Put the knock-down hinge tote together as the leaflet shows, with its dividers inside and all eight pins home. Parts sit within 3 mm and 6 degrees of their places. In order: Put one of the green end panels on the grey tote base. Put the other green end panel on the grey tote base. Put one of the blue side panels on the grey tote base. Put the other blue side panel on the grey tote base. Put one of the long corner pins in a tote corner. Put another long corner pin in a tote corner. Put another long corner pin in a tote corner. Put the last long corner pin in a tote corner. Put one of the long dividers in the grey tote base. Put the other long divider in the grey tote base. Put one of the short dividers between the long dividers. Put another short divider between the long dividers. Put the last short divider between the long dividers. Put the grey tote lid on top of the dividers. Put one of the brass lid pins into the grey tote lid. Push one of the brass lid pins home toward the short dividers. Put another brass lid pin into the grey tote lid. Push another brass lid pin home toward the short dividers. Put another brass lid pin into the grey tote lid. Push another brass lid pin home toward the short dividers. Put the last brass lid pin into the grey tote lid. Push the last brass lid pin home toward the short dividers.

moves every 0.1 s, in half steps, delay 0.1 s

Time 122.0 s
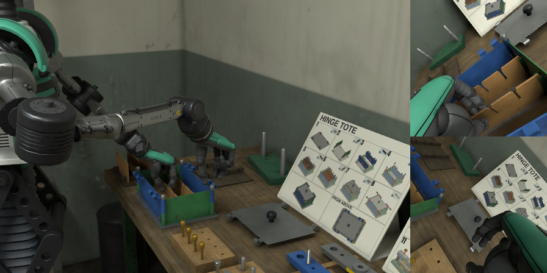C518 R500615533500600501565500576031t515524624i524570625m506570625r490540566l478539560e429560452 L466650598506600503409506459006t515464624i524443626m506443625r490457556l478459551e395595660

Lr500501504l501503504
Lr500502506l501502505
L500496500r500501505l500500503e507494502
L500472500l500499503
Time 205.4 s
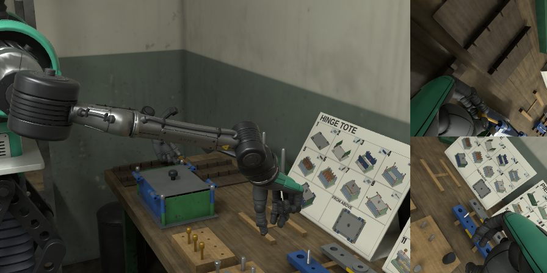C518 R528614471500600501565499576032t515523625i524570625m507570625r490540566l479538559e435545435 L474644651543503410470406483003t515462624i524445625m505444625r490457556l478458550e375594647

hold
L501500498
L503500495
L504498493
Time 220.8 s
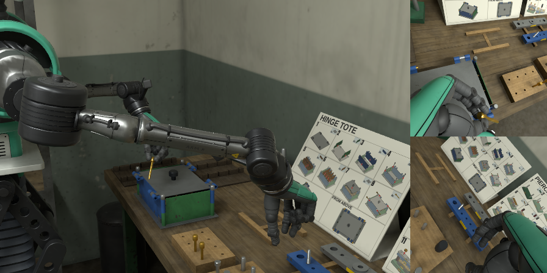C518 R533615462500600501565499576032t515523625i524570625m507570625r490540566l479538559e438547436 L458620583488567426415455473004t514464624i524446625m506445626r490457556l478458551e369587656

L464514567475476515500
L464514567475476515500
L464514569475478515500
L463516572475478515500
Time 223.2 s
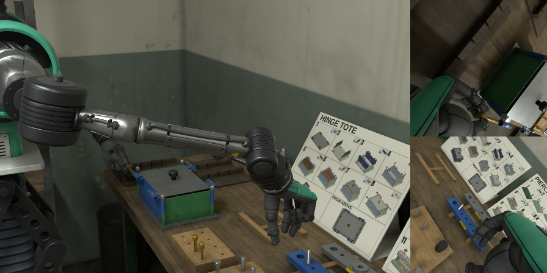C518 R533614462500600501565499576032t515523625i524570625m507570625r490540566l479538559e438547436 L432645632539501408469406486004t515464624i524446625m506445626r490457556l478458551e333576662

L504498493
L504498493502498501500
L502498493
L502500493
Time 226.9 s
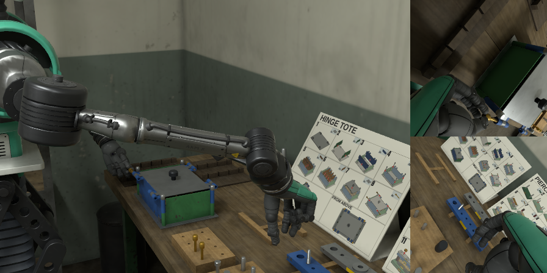C518 R533614462500600501565499576032t515523625i524570625m507570625r490540566l479538559e438547436 L434645625541502409469406484000t515461624i524446625m506445625r490460567l478461560e333577661

L501500496t500495498i499503499m500502499r500500499l501500499
L505500488t501491496i499505498m500504498r500500497l501500497
L508498483t501490496i499506498
L508498481t501489496m500504498r500500497
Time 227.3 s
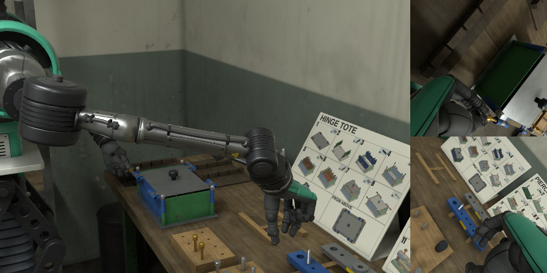C518 R533614462500600501565499576032t515523625i524570625m507570625r490540566l479538559e438547436 L435645624541502409469406484000t515457624i524449625m506448625r490460565l479461559e334577661

L508500481t501489496i498506498m499504498r500500497l500500497
L508500483t501488496m499505498r500500497
L507498488t501492497i498505498m499503498r500500497
L502498493t501494498i499504499m500502499r500500497l501499498
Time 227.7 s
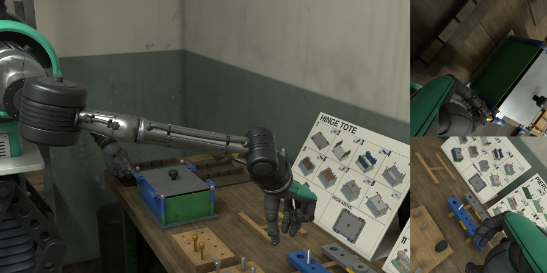C518 R533614462500600501565499576032t515523625i524570625m507570625r490540566l479538559e438547436 L437645621541502409469406484000t515456623i524450625m506449625r490460562l479461555e335579661

L497500505t501493498l501499498
L490500519t501494498i499503499r500499498l500499498
L489500528t501493498l500499499
L489500528t501492497i498504498m500503498r499498500
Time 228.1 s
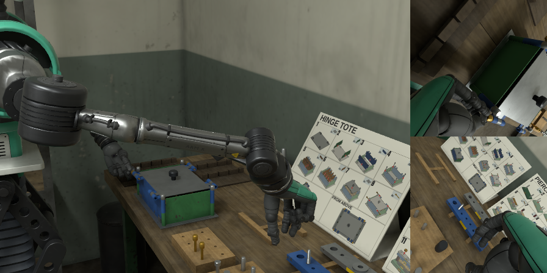C518 R533614462500600501565499576032t515523625i524570625m507570625r490540566l479538559e438547436 L436645622541502409469406484000t515457624i524450626m506449625r491460559l479460553e334578661

L490500519t501491497i498505498m500504498r499498500
Lt501490496
Lt502489496i499506498m500505498r500499499
Lt502488495i498507497l500499499
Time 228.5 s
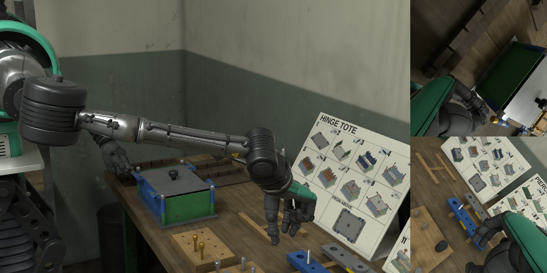C518 R533614462500600501565499576032t515523625i524570625m507570625r490540566l479538559e438547436 L434645626540502409469406484000t515456624i523449625m506449624r490458558l479459552e333577661

Lt502487495m499506497r500499498
R492504510500504500500t500503500i500499500m500499500 L499484502
R477510529500512500500t501509498i499496499m499496499r500501499l500501499 L497458505
R461516549500522500500t500503500i500498500m500498500r500501500l500501500 L499436513503504497500t502491496i499505498m500503498
R449520565500528500500t501509498i499495499m500495498r500500498l500501499 L503426526511510495500t501503499i500495500m501494500r500502503l501502502
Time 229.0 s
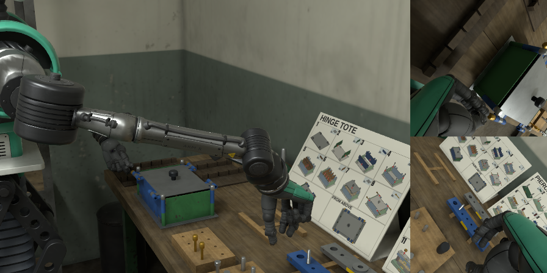C518 R531616464500600501568500573027t515526624i524569625m506569625r490540566l479539559e436546435 L434641626541502409469406484000t515455623i523449625m506449624r490457557l478458551e332574662

R441524575500532500500t500497501i500500501m500501501r500500501l500500501 L506434538520516491500t500516501i500489500m501485501r500504505l501503504
R440526580500532500500 L509456541526522489500t500520501i501484501m500483501r500501505l500502505
R443524581500532500500m500502501 L513476542526524489500i500485500m500487501r500500503
R444524579501532502500 L515486542526522487500r500500502l500500502
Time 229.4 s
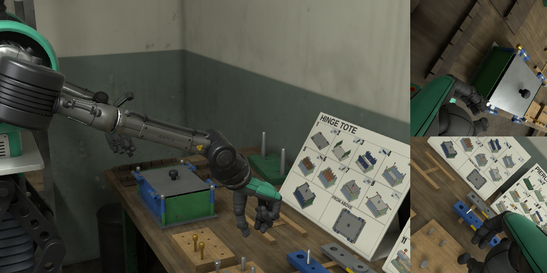C518 R519621479500600500583500556024t515529624i523567626m506567625r490540566l478539559e430539432 L435628633531513406462411476015t515468624i524440625m507436625r490460561l479461555e332565666

R444524577502532501500 L513488540526522487500r500500502l500500502
R443524575502534499500t500499500 L512488538528522489500r500500502
R443526575499534498500 L513486540528522489500r500500502l500500502
R447530576499534498500 L513486540528524489500r500500502
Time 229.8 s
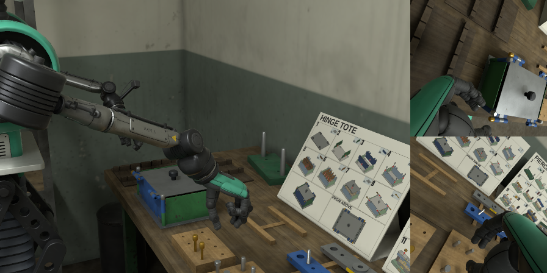C518 R506626496500600500593500536026t515526625i523568626m506568625r490540566l478539560e430540432 L437626642517529406450420466031t515476624i523431625m506430625r490459564l478461558e335566667

R454540568500532500500 L513486540528524487500
R464552553500526500500 L513488540528522487500r500500501l501500501
R474556536500520500500e531550525 L513488540528522489500
R484548519500512500500 L513486540530522488500
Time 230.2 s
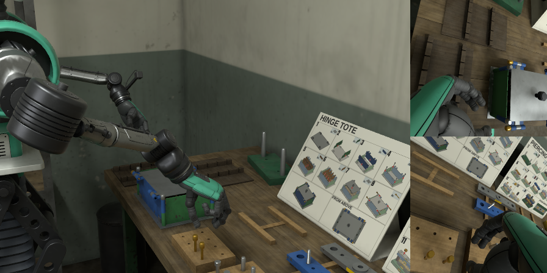C518 R496634510500600500599500514027t515526624i523567626m506568625r490540566l478539560e437551436 L439624650505547412436433461031t515476624i523430625m506430625r490460566l478461559e338567667

R496528509500506500500 L510486537530524488500
R499514502 L510488537528524489500
L512486536528522487500
R498500501 L512486538528522487500
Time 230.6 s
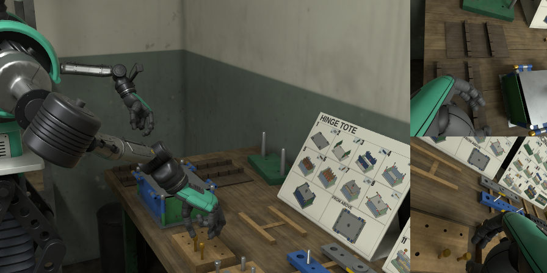C518 R494642513500600500600500507027t515526624i523567626m506568625r490540566l478539560e440556439 L441622659495565424424448460031t515476624i523430625m506430625r490460566l479461560e342567668

L510488539528522489500
L510488537528522489500e509490504
L510488537528522487500
L510488539528522487500
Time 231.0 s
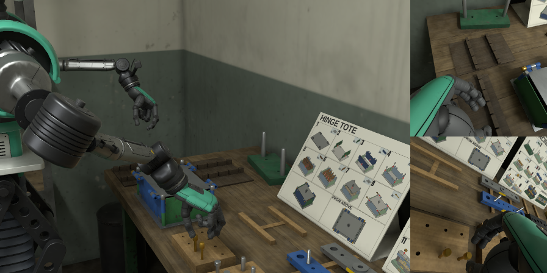C518 R494642513500600500600500508027t515526624i523567626m506568625r490540566l478539560e440556439 L443620668490580440414463465031t515476624i523430625m506430625r490460566l479461560e344566668

L510488537528524489500
L512488536530524488500
L510488537530522488500
L510490537528522487500
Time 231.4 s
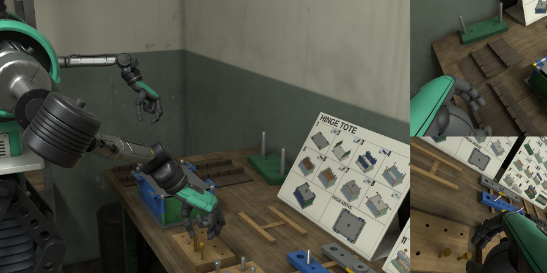C518 R494642513500600500600500508027t515526624i523567626m506568625r490540566l478539560e440556439 L445618677489591460406478474031t515476624i523430625m506430625r490460566l479461560e346566669

L508488537528522487500
L508488537528522489500
L507488535528522489500
L507492533526522489500
